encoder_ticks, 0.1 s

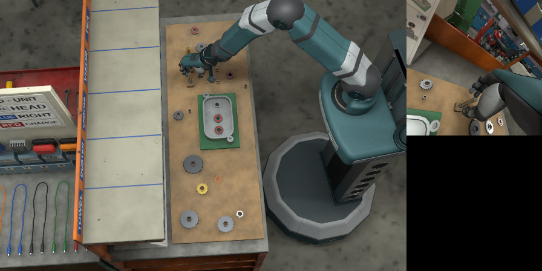R joints 33 44 111 -12 0, 536 -291 158, -1 0 -100, 84 -54 -1, 33, tips 15 23 124, 23 71 126, 6 71 125. Torso joints 830. Camera 603 628 1827, -3 -37 -93, -98 19 -4
2423,2546,3313,1917,2048,33,15,23,124,23,71,126,6,71,125,830

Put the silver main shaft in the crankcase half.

2444,2578,3250,1943,2050,34,15,23,125,23,71,126,6,71,125,830
